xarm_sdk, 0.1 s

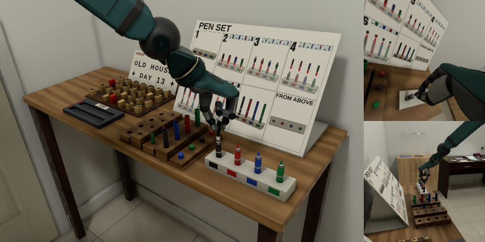R 658 -201 913, 0 0 -100, 94 -34 0, 0, tips 15 37 124, 18 54 125, 7 45 63. Camera 322 -692 1257, 39 78 -48, 88 -48 -7
arm.set_servo_cartesian([657.6, -201.5, 913.0, 180.0, 0.0, 70.0])
arm.set_gripper_position(0)
arm.move_thumb(14.9, 37.0, 123.7)
arm.move_index(18.0, 54.2, 125.2)
arm.move_middle(6.7, 44.7, 62.9)

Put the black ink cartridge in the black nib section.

arm.set_servo_cartesian([657.6, -201.4, 909.5, 180.1, -0.1, 70.2])
arm.move_thumb(16.4, 51.3, 118.9)
arm.move_index(18.8, 39.8, 119.1)
arm.move_middle(6.7, 44.7, 62.8)
